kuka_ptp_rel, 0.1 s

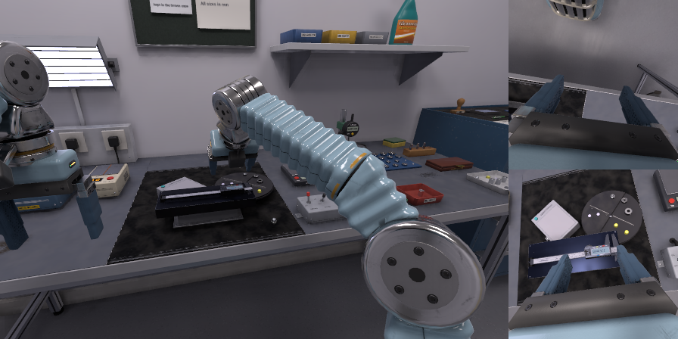R joints -21 25 19 58 -46 75 -149, 614 -88 964, 64 1 -77, 2 -100 0, 76. L joints -25 12 0 60 -20 115 17, 425 203 959, 0 0 -100, 0 100 0, 94. Torso joints 255. Camera 63 -20 1194, 89 -21 -40, -22 -97 0

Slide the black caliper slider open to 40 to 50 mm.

; hold
